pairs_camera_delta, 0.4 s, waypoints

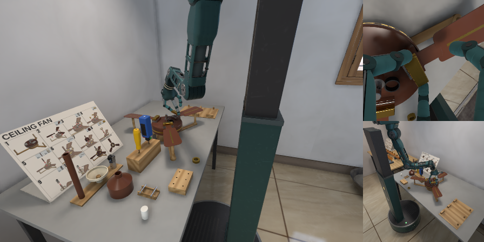R -38 -76 1072, 30 77 57, 94 -15 -29, 68, tips 0 -27 150, 43 25 153, -44 25 155. Base. Camera 1249, -3 -91 -41

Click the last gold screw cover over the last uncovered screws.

position x=+0 y=+12 z=+6 rotation rx=-1.4 ry=+0.1 rz=-1.0 grip=-15 thumb thumb_x=+0 thumb_y=+11 thumb_z=-4 index index_x=+0 index_y=+0 index_z=+0 middle middle_x=+19 middle_y=-11 middle_z=-3 | base forward=+0 left=+0 turn_left=+0.0
